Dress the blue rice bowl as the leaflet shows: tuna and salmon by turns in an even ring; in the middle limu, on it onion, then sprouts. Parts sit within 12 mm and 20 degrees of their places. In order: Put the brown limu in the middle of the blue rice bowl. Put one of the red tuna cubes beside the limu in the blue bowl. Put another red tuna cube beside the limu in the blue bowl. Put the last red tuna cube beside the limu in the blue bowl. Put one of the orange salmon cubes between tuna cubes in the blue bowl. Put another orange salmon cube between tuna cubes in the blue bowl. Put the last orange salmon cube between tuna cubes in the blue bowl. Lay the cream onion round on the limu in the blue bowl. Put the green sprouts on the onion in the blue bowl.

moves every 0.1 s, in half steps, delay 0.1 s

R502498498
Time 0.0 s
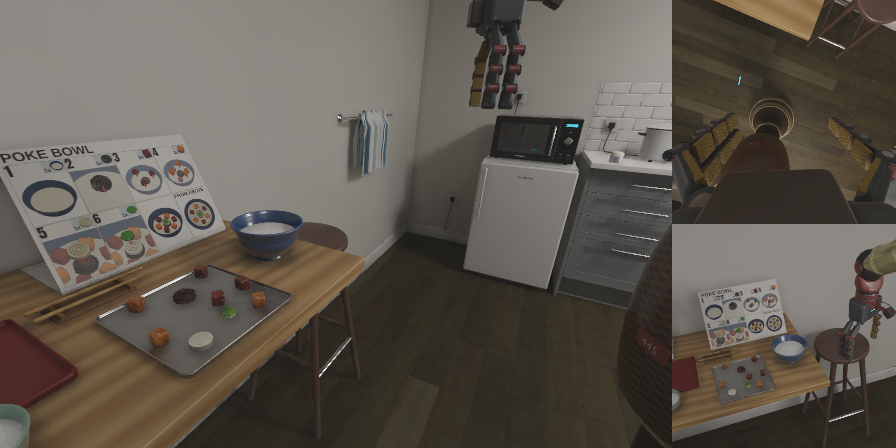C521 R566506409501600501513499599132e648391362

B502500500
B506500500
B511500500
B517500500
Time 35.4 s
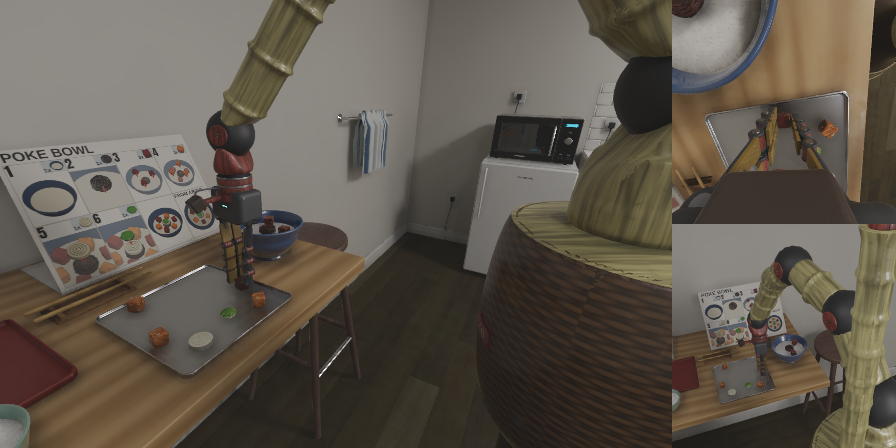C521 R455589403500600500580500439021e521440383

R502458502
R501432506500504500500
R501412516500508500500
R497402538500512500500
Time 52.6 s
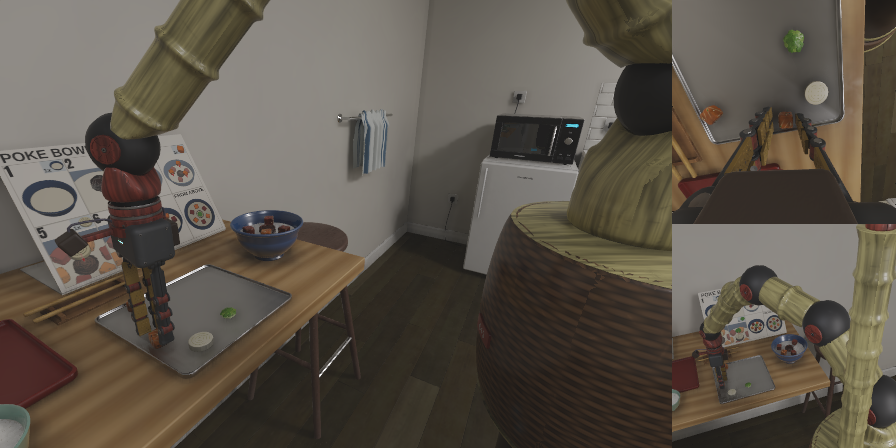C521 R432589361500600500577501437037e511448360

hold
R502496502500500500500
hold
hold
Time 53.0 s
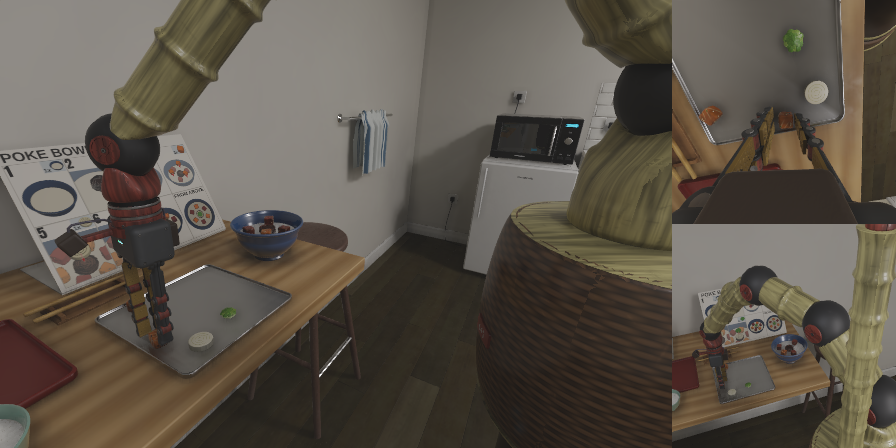C521 R432589361500600500577500436030e511448360

R504496501
hold
hold
R502494502
R502480502
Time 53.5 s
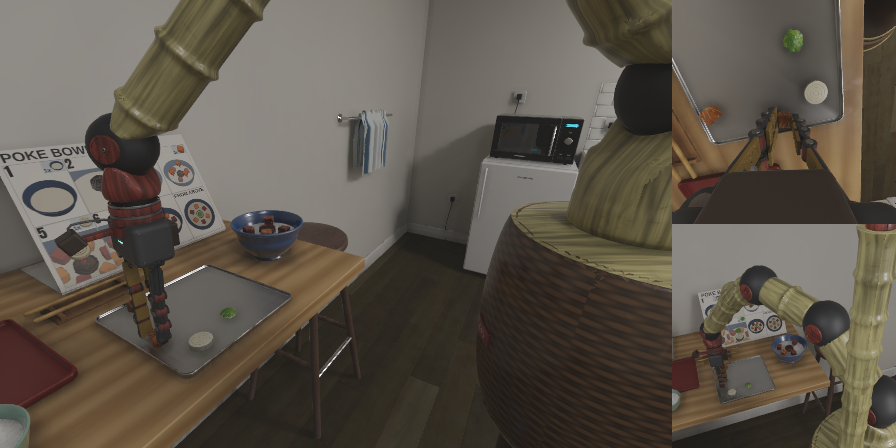C521 R432589361500600500577500436021e511448360

R503462505500498500500
R509438516500492500500
R517424533500482500500
R526424559500472500500
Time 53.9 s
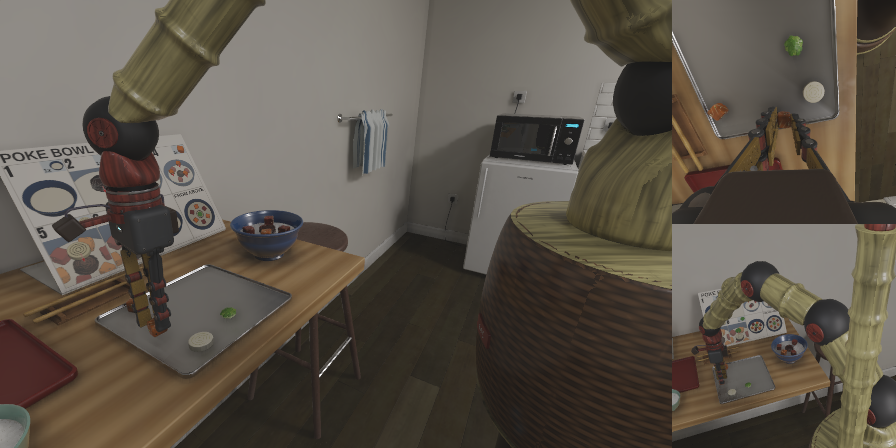C521 R433582362500600500579500438021e514443360

R535436581500464500500
R540448594500460500500
R542458599500460500500
R543468601500460498500
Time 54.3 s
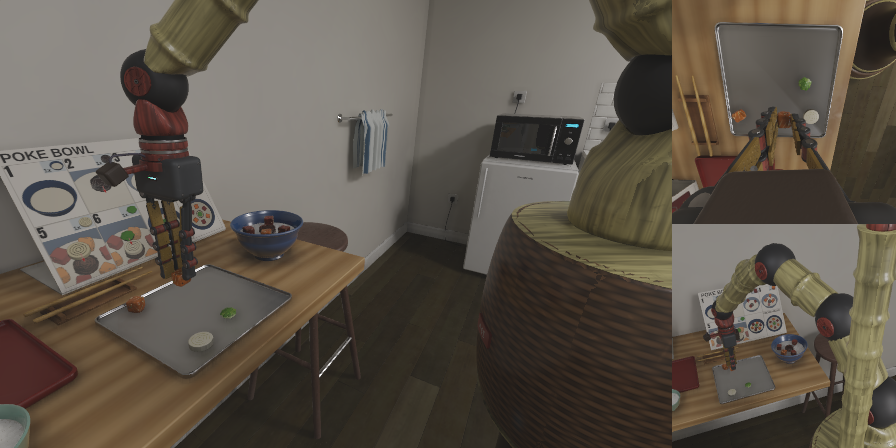C521 R439568377499600500591501459021e522432368

R543474601500460498500
R543478603500462498500
R545482603502462500500
R545484603502460500500
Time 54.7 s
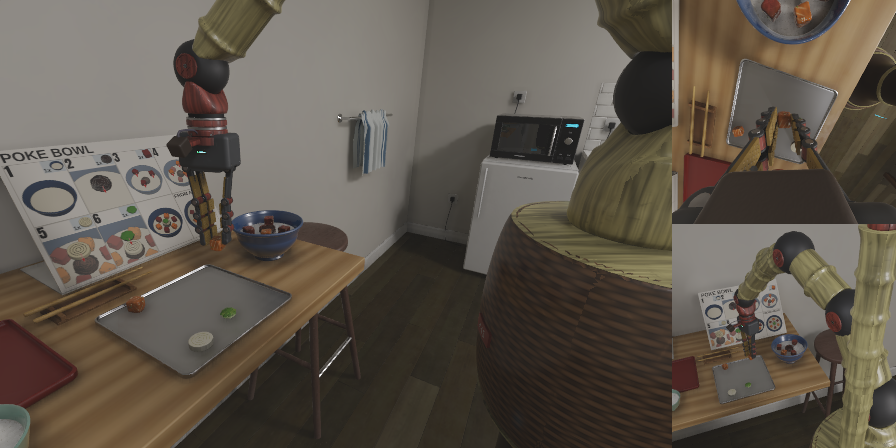C521 R448563399500600499599500488021e528427379

R545486603502460500500
R543490605502460500500
R543494603502460498500
R545498603502460498500
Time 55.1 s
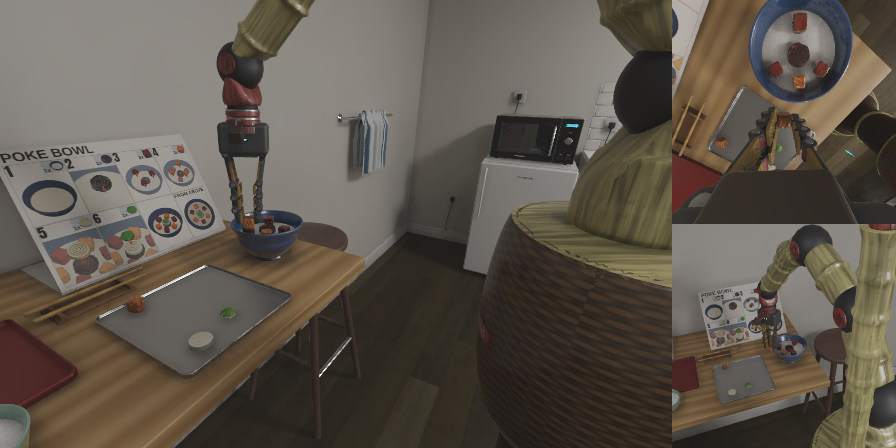C521 R457561421499600499599501517021e534425389

R543500601502462500500
R540502594502462500500
R536504583502462500500
R528510560502468500500
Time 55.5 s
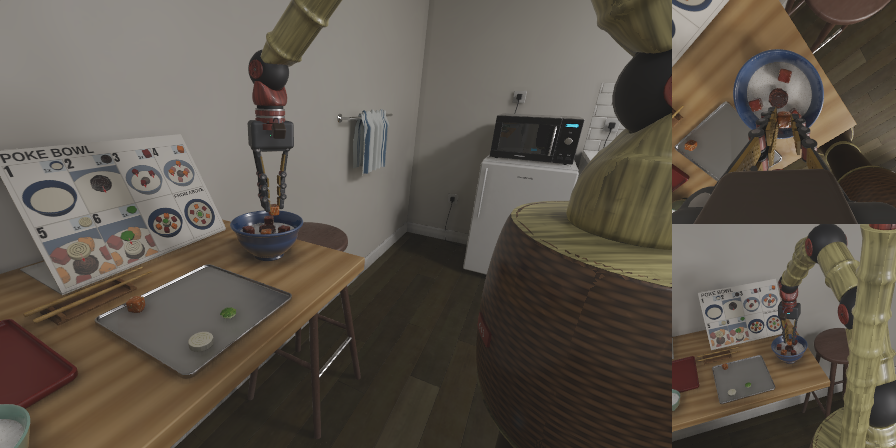C521 R466561443500600499589501545021e538426400

R518512536502476500500
R507506516
R502500502502496498500
hold
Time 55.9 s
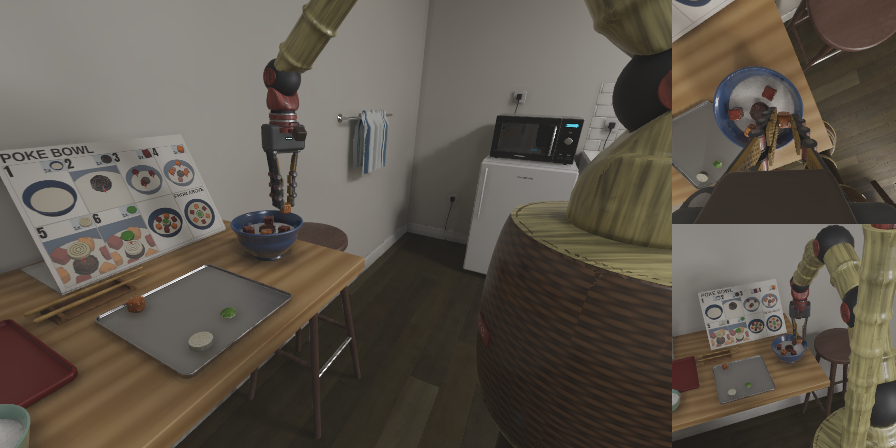C521 R470564452499600499580501560021e539429406

hold
hold
hold
hold
R503496496
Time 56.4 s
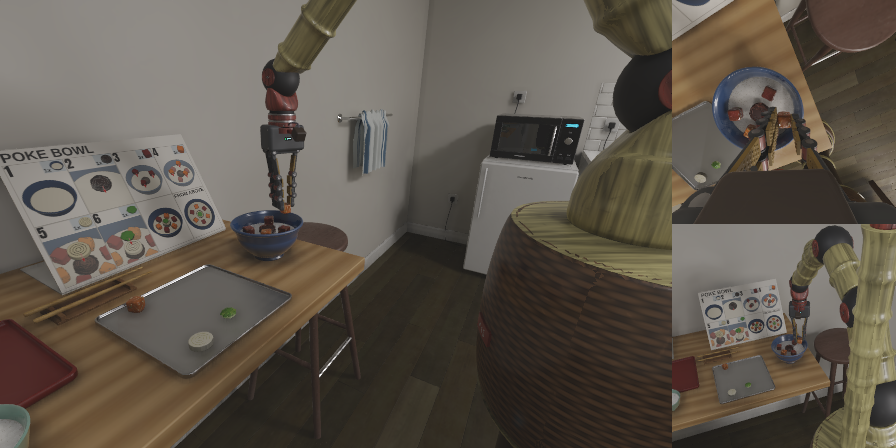C521 R470564452500600500580500560021e538429405

R503496492
hold
hold
hold
R500508498
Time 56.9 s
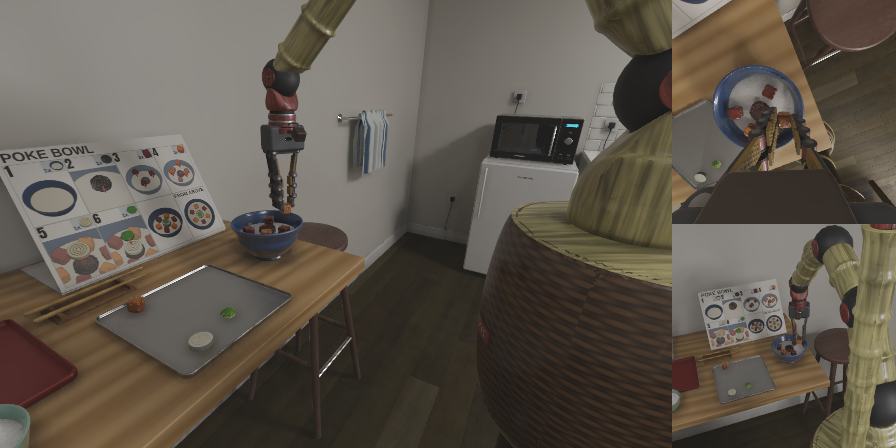C521 R470564452500600500580500560021e538429405

R501522496
R501534496
R501536496
R503532496
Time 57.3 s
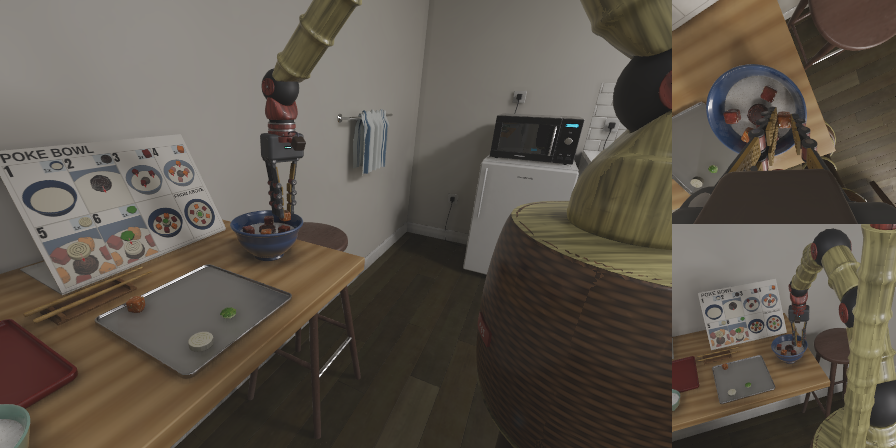C521 R470570451500600500580500560021e537431406

R503522496500500502506
R502508498
R502500498
hold
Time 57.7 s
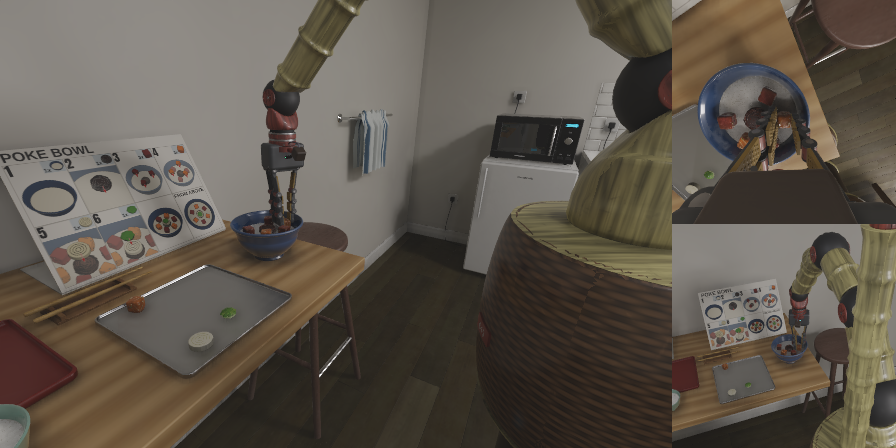C521 R470574451500600499580501560021e535434407

hold
hold
hold
hold
R503480496
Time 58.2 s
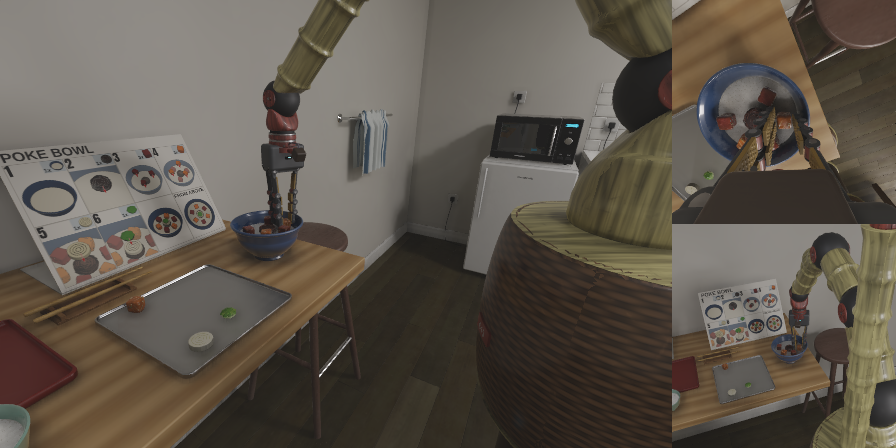C521 R470575451500600499580501560027e535435407

R501466496
R494460489502494500500
R488466478500488500510
R469472458500480500500
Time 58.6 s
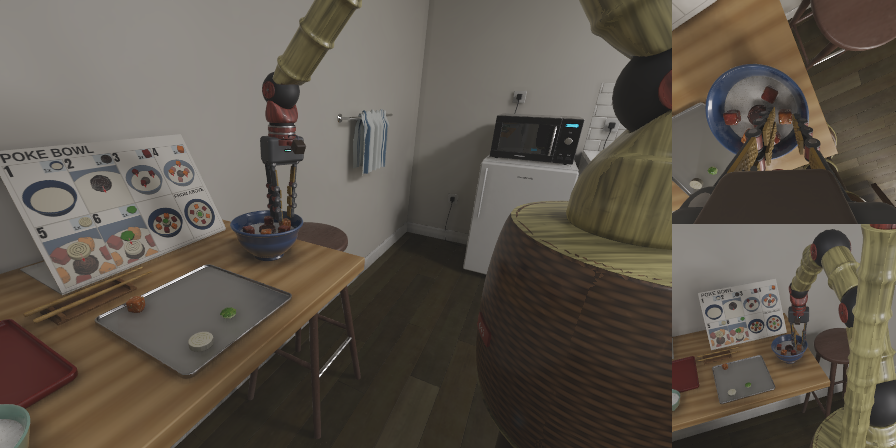C521 R469570451499600500579500562027e536431406

R449478440500474500500
R438486426500472500500
R435490420500472500500
R433492417500472500500
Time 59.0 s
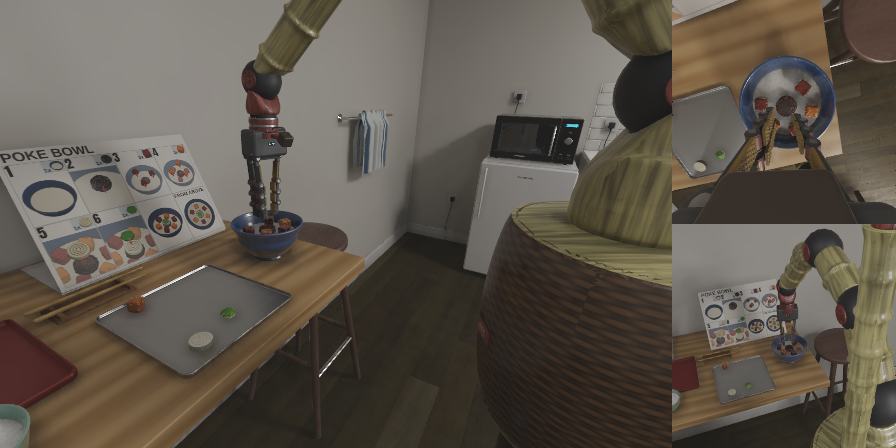C521 R459566439500600500567500574031e533431399

R434496415500472500500
R431496417500472502500
R433500417500472502500
R433502417500472502500
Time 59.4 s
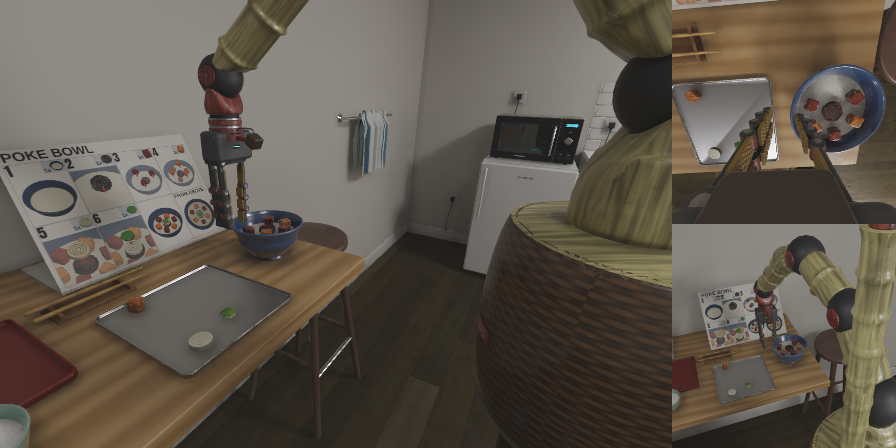C521 R444565422500600500550500587037e525434390

R433506417500472502500
R433508419498472502500
R435510420498472502500
R435516420500472502500
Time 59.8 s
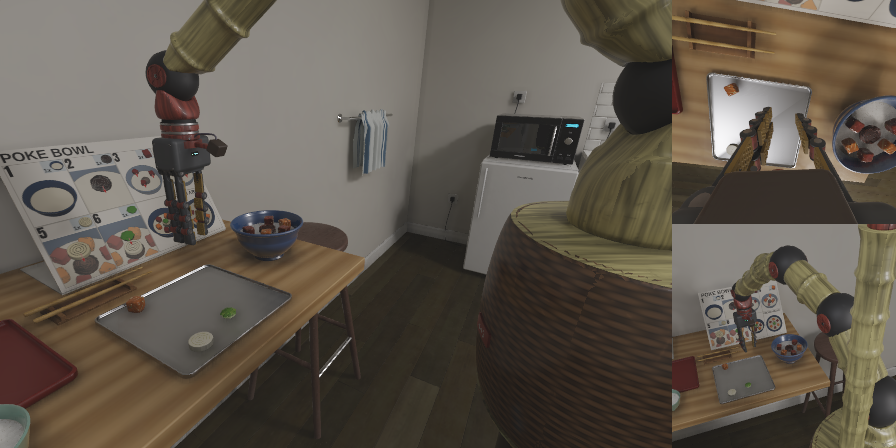C521 R429567405500600500531500595037e516441382

R436520422500470502500
R445530432500472502500
R453534443500474502500
R470534464500478502500
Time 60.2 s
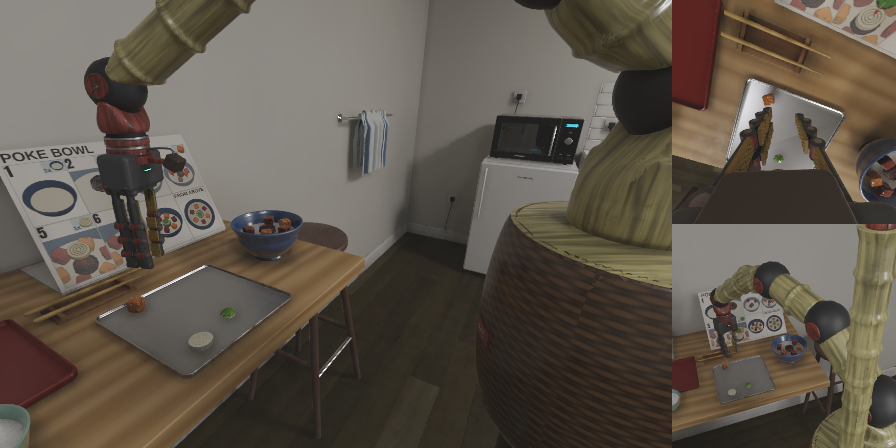C521 R415572388500600500510500600037e508452374

R485528483498484502500
R498514498498492502500
R504502503
hold
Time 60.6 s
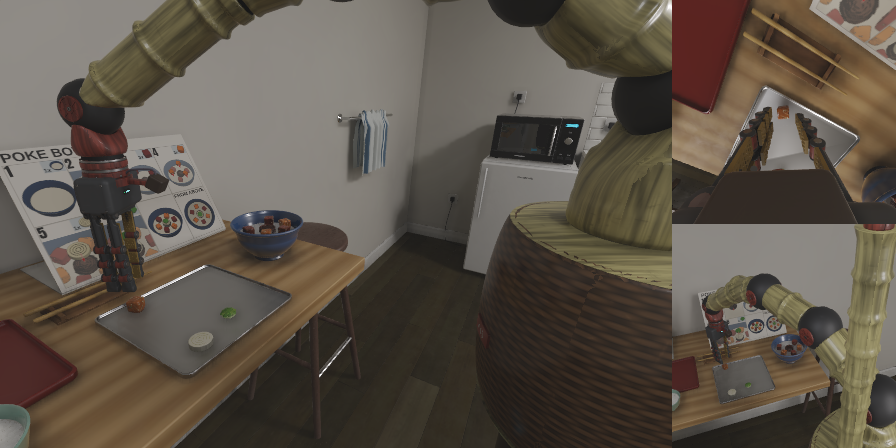C521 R410579383501600500498500600037e504460371

hold
hold
hold
hold
R504496503
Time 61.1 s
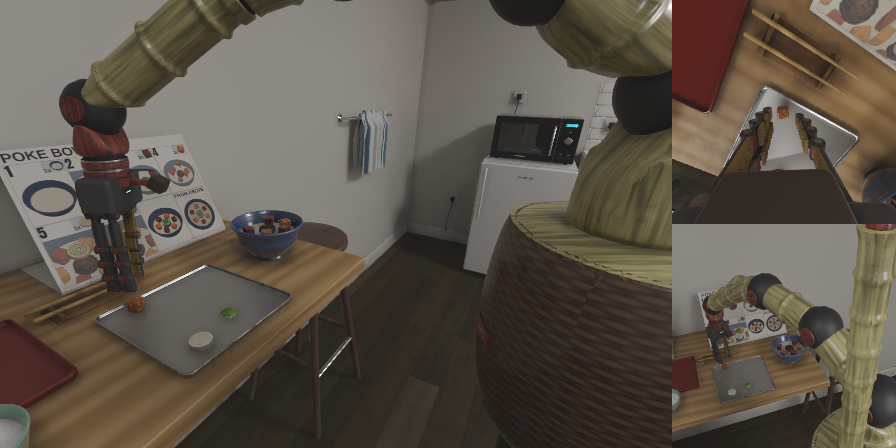C521 R410579383500600500498500600037e504460371

R503496505
R503496505
hold
hold
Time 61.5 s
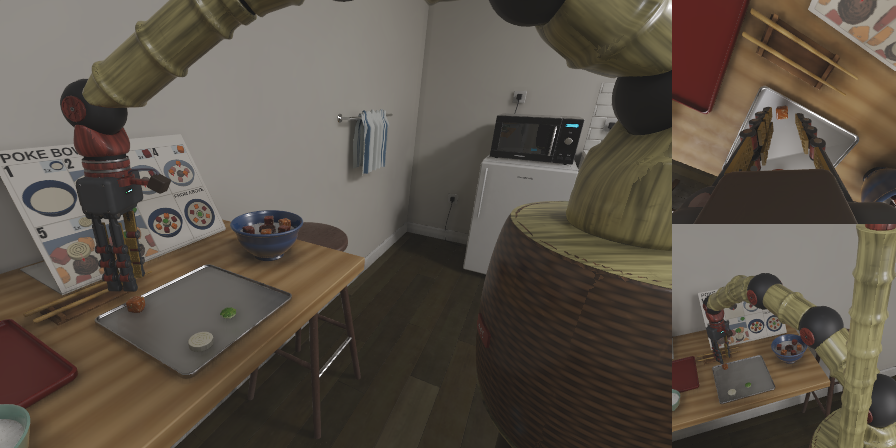C521 R410579383500600500498500600037e504460372

R504508501
R504520499
R504534499
R502536500
R504532501
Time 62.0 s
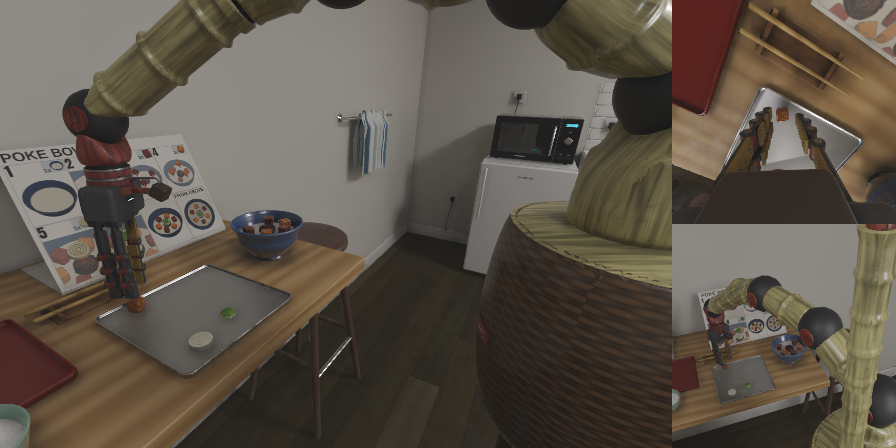C521 R410583383500600500498500600037e503463372

R504520501
R504508501
hold
hold
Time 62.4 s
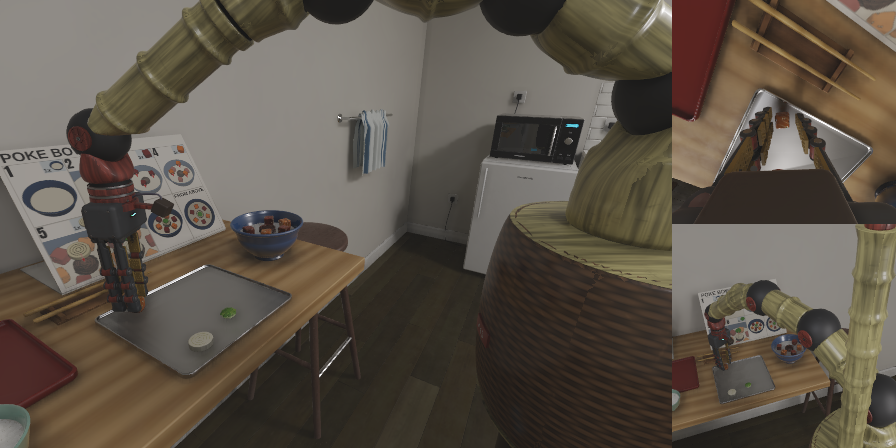C521 R410589383500600500498500600037e502466372

hold
R504496503500500502481
hold
hold
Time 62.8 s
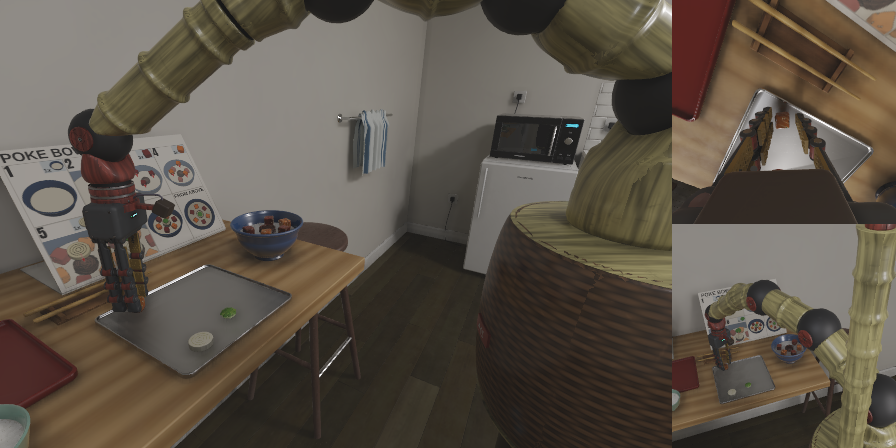C521 R411589383499600500498500600037e502466372

R502496500
hold
hold
hold
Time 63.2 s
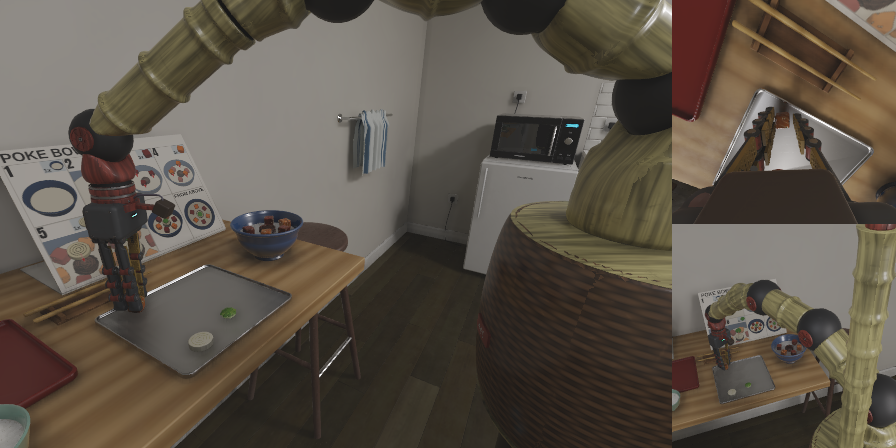C521 R411589383499600500498500600025e502466372

hold
R504492503
R504478503
R504460503500498500500
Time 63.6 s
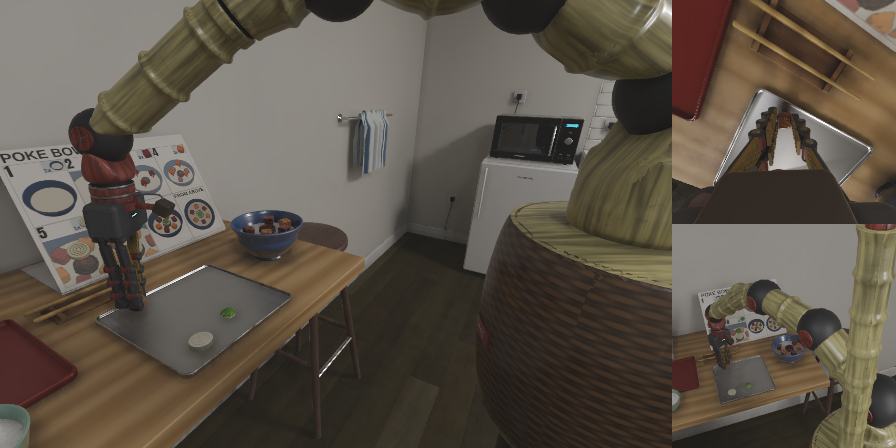C521 R411588383499600500498500600021e502466372

R512436514500486500500
R521420530500472500500
R533418556500464500500
R546428575500462498500
